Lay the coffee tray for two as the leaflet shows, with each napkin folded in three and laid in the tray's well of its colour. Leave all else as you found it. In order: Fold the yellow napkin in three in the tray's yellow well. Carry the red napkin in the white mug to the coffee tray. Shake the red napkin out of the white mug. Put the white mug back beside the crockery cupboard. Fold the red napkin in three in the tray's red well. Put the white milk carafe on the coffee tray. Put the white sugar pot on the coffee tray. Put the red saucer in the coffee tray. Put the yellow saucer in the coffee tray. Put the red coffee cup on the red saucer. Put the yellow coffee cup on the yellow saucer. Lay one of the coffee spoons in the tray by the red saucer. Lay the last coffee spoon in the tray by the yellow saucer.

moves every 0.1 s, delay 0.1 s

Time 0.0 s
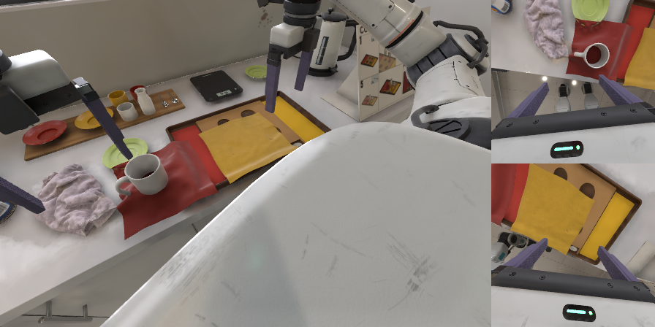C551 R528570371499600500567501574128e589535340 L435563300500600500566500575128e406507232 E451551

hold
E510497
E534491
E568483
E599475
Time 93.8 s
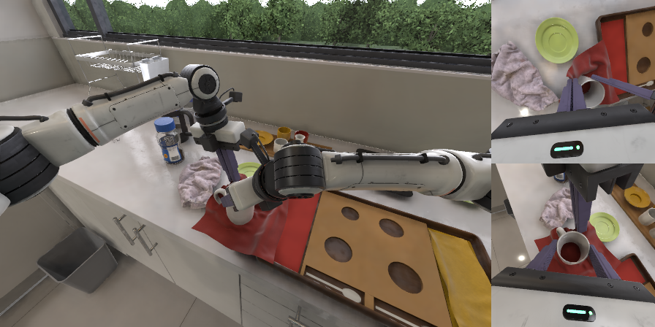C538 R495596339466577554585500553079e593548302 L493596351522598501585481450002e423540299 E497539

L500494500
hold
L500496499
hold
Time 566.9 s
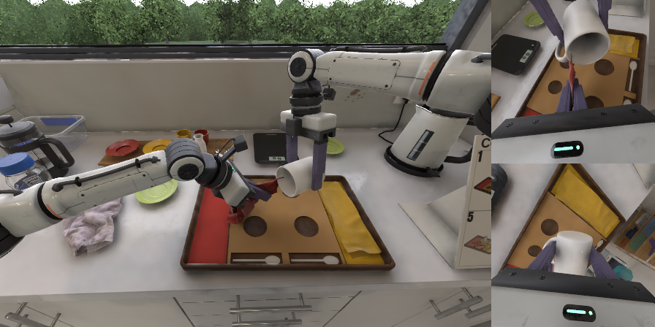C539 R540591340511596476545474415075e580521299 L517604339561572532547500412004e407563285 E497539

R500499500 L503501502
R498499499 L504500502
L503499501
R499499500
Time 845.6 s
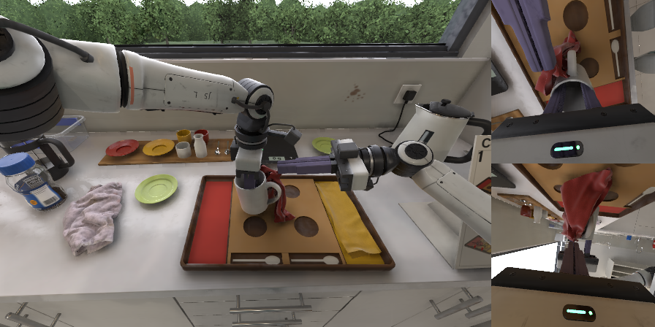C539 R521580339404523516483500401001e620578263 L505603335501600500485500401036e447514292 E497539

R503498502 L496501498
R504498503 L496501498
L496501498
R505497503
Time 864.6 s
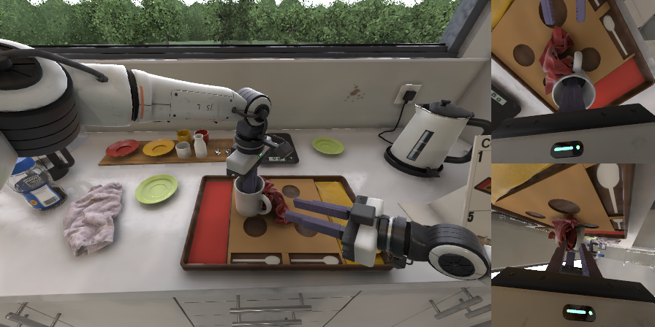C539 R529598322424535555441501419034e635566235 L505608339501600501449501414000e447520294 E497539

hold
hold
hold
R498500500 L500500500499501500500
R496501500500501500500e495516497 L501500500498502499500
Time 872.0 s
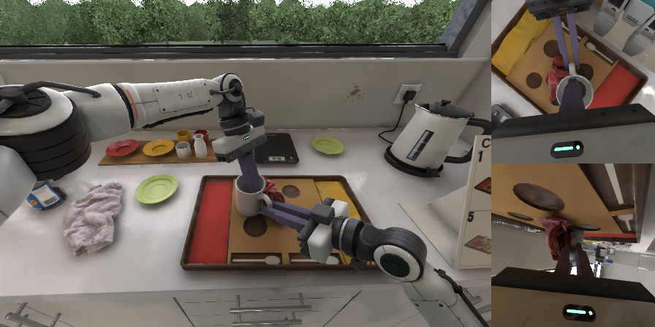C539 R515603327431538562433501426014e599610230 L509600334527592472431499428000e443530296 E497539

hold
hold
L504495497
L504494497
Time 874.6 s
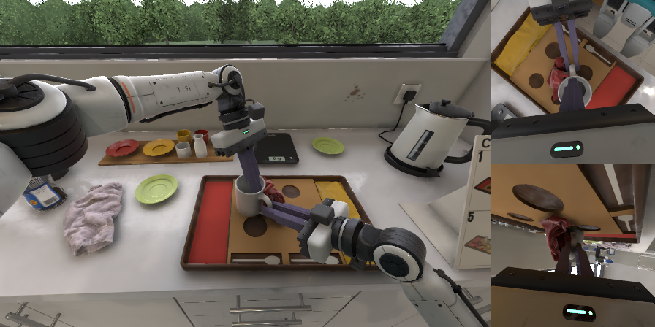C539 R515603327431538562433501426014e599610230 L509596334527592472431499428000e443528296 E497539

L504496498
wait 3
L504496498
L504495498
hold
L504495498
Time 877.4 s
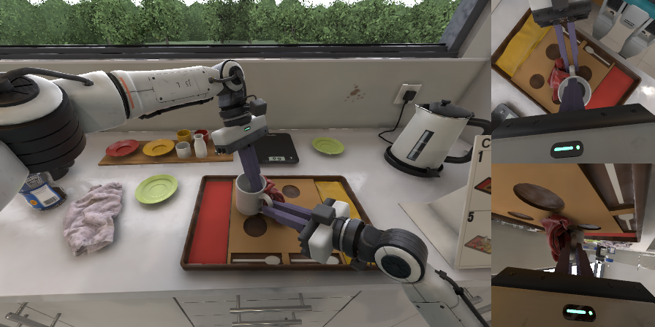C539 R515602327431537563433501426014e599610229 L509594333527592472431498428000e443527295 E497539

L507491496
L508492496
hold
L507493496
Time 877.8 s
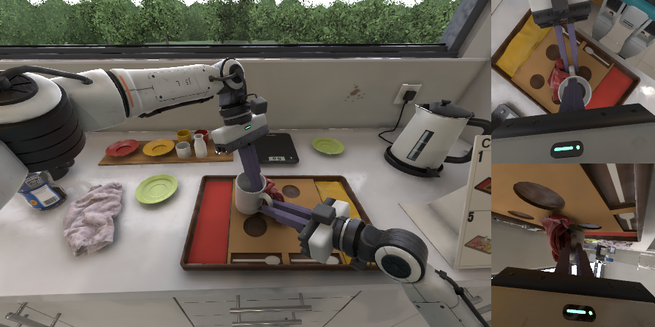C539 R515602327431536563433501426014e599610229 L510593333526592472431498428000e443527295 E497539

hold
hold
hold
L507493497
L507492497
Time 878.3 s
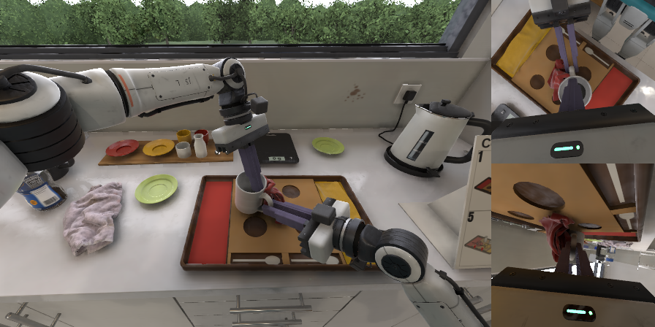C539 R515602327431536563433501426014e599610229 L510593333526592472431498428000e443526295 E497539

L507491497
L507490497
hold
hold
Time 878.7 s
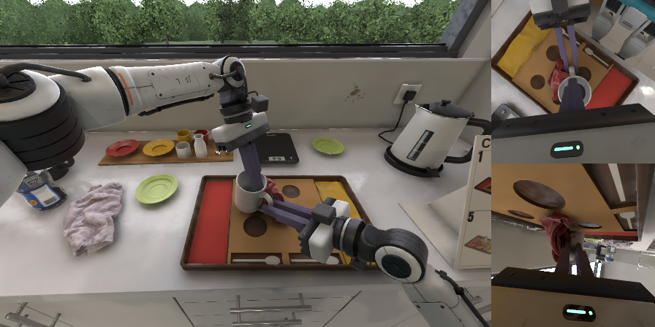C539 R515602327431535563433501426014e599610229 L510592333526592472431498428000e443526295 E497539

hold
L507492497
L507491497
L507490497
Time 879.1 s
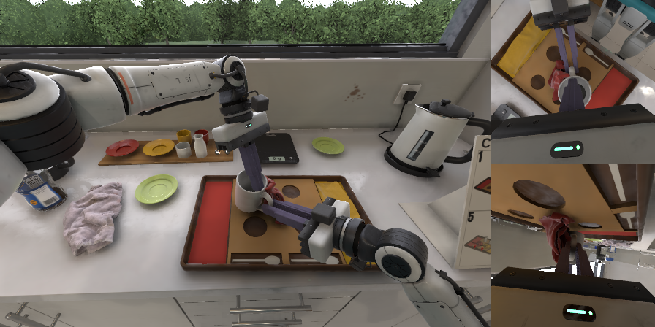C539 R515601327431535563433501426014e599610229 L510592333526592472431498428000e443526295 E497539

L506489497
hold
L500499500500500499500
hold
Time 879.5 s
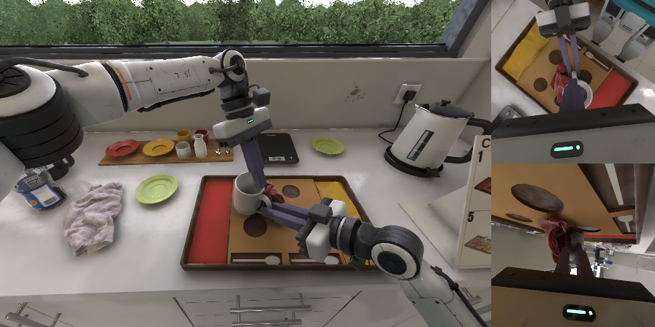C539 R514604327431539561434500425014e599610231 L512589332528592472430499428000e443525295 E497539

hold
hold
L498500500500501500500
L497501501500503500500
L495502502501505500500
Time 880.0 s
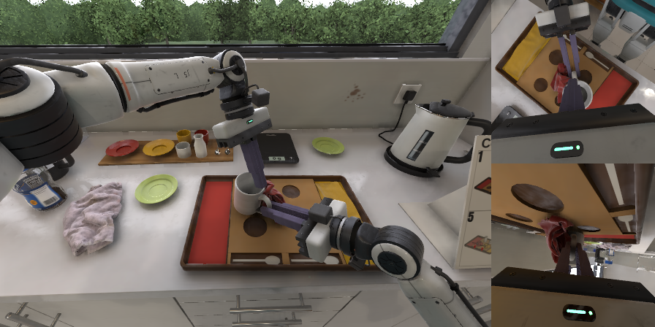C539 R514604327431539561433500425014e599610231 L511589332528591471429500429000e443525295 E497539

L493503502501508501500
L491503503502509501500
L492504502502509501500
L493506502501507501500
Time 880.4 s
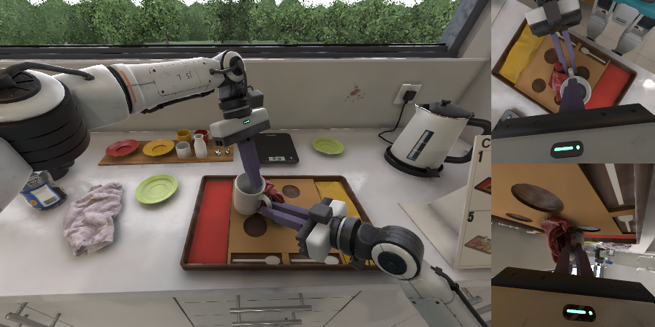C539 R514604327431539561433500425014e599610231 L508590333524592470422500438000e445526295 E497539

L496509501500504500500
L498511501
L498512501
L499513500
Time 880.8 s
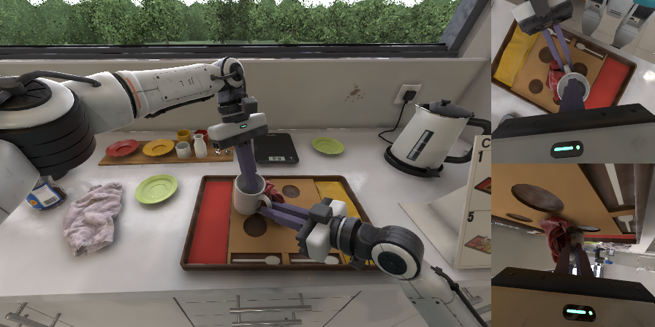C539 R514604327431539561433500425014e599610231 L506594334522592469418501442000e445529296 E497539

L499513500
L499512500
L500511500
L500508500
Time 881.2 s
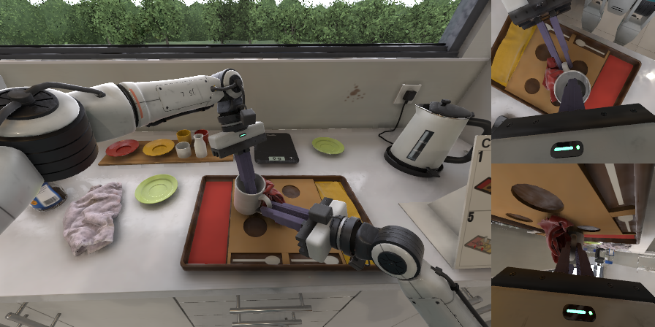C539 R514604327431539561433500425014e599610231 L506600334522592469419500442000e444532296 E497539

L500504500
L500502500
hold
hold
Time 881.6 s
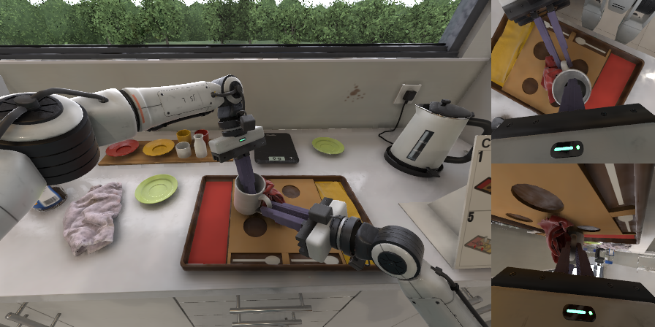C539 R514604327431539561433500425014e599610231 L506602334522592469419500442000e444532296 E497539

hold
L501499499
L502499497
L503500496
L503500496
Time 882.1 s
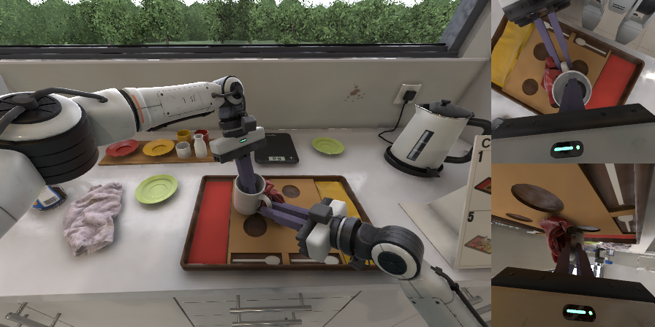C539 R514604327431539561433500425014e599610231 L507602333522592469419500442000e444532296 E497539

L503500497
L502499497
L502499497500501500500
hold
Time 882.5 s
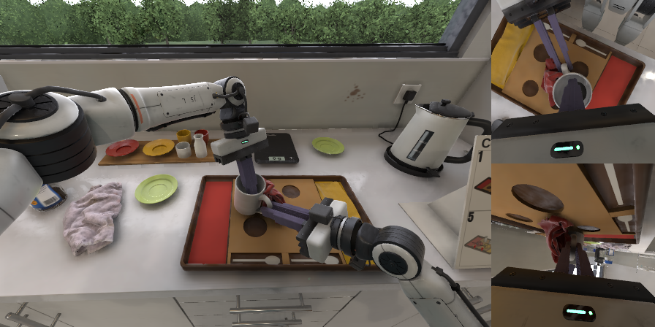C539 R514604327431539561434500425014e599610230 L507602332522593470418500442000e444531296 E497539

L502500498500500500500
hold
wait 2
L503500497
L504500496
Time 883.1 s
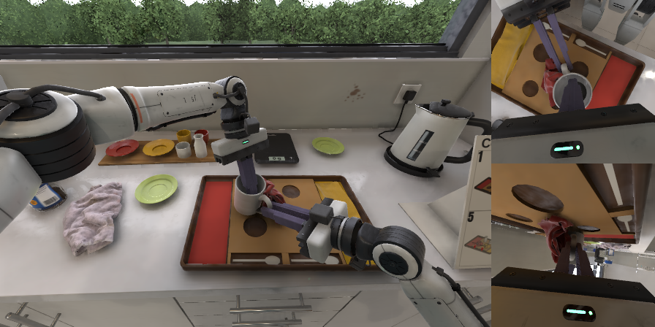C539 R514604327431539561434500425014e599610230 L507602332521593470418500442000e444531296 E497539

L504499495
hold
hold
hold
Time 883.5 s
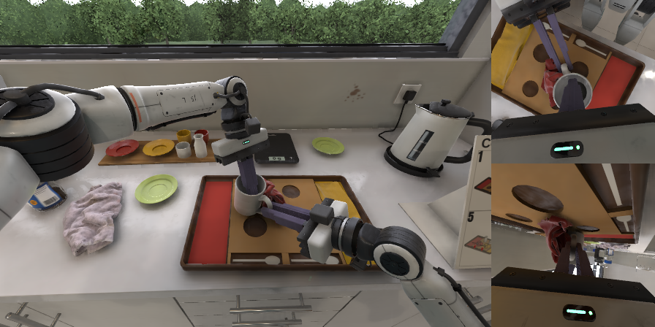C539 R515604327431539561434500425014e599610230 L507602332521593471418500442000e443531296 E497539

L504500496
L505500495
L505500494
L506499494
L505499494
L505500494
L505500494
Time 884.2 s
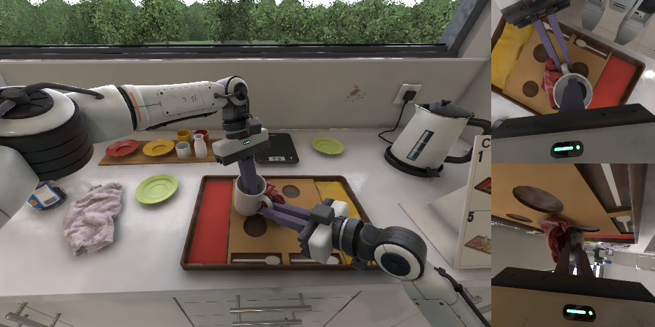C539 R515604327431539561434500425014e600610230 L507602332521594471419500442000e443530296 E497539

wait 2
L505498494
L505497494
L506496494
L506496494
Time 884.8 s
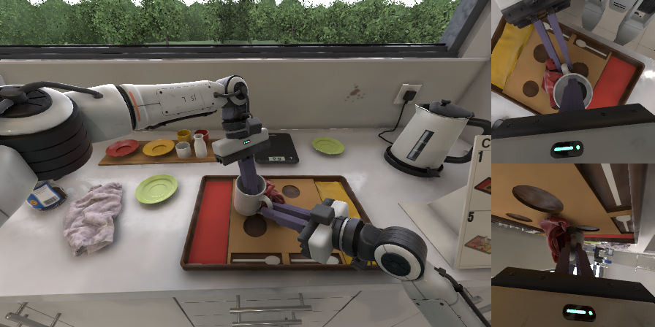C539 R515603327431539561434500425014e600610230 L507601331521594471419500442000e443530296 E497539

L506496494
L506495494
hold
hold
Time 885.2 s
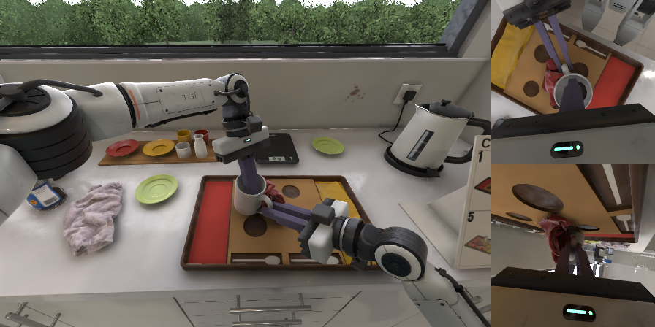C539 R515603327431538561434500425014e600610230 L508600331520594472419500442000e443530296 E497539

hold
hold
L505497494
L505496494
L506495494
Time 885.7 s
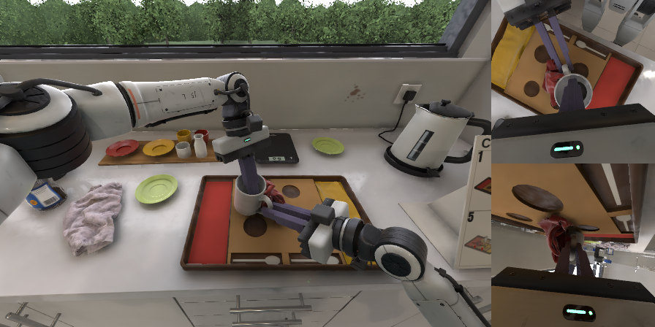C539 R515603327431538561434500425014e600610230 L508600331521594472419500442000e443529296 E497539

L506494494
L506494494
L506495494
L506496494
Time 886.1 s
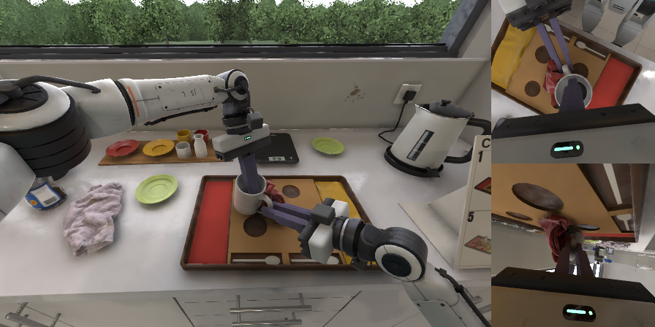C539 R515603327431538561434500425014e600610230 L508598331520594472419500442000e443529296 E497539

hold
hold
hold
L505496494
L505495494
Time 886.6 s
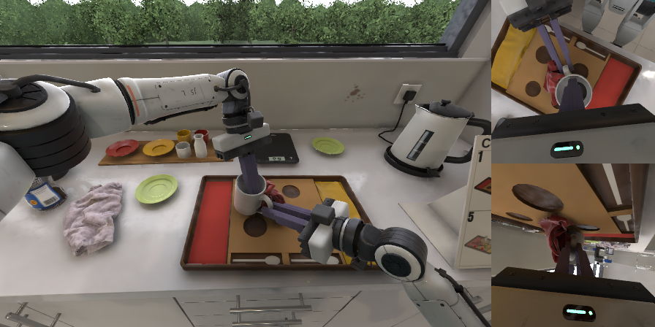C539 R515603327431538561434500425014e600610230 L508598331521594472419500442000e443528296 E497539

L505495494
L505495494
L506495494
L506495494
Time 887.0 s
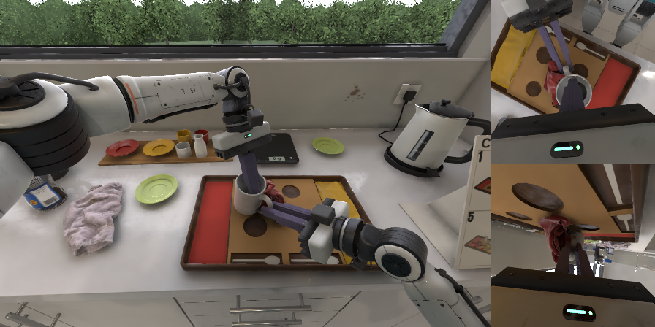C539 R515603327430537561434501425014e600610230 L508597331521594472419500442000e443528296 E497539

L505495494
L505496494
hold
hold
